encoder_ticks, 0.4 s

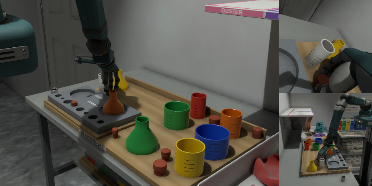R joints -31 71 89 -17 0, 569 324 51, 0 0 -100, 86 52 0, 24, tips 15 26 125, 22 64 126, 4 67 125. Torso joints 842. Base. Camera -62 -587 477, 61 71 -37, 76 -65 1
1695,2856,3060,1856,2048,24,15,26,125,22,64,126,4,67,125,842,0,0,2048

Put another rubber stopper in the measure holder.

1694,2808,3095,1869,2049,9,16,34,122,21,58,124,4,66,124,842,0,0,2048
